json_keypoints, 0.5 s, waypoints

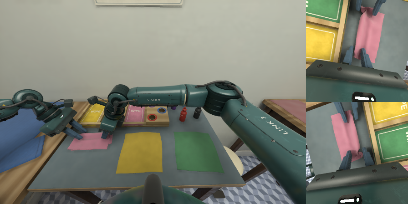R 389 201 31, 0 46 -89, 100 0 0, 33. L 390 317 17, 0 -46 -89, -100 0 0, 24. Base. Head 0 37. Camera 116 0 400, 80 0 -60, 0 -100 0
{"right": {"points": [388.6, 146.0, 137.7, 361.9, 201.2, 31.2, 415.2, 201.2, 31.1]}, "left": {"points": [389.5, 372.0, 123.8, 367.8, 316.7, 17.2, 411.4, 316.9, 17.2]}, "base": [0.0, 0.0, 0.000], "head": [0.000, 0.649]}

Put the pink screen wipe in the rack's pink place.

{"right": {"points": [384.9, 144.2, 144.4, 358.4, 199.4, 37.8, 411.7, 199.4, 37.9]}, "left": {"points": [389.8, 372.3, 122.9, 367.6, 316.9, 16.5, 411.3, 317.0, 16.3]}, "base": [-0.4, -0.3, 0.000]}
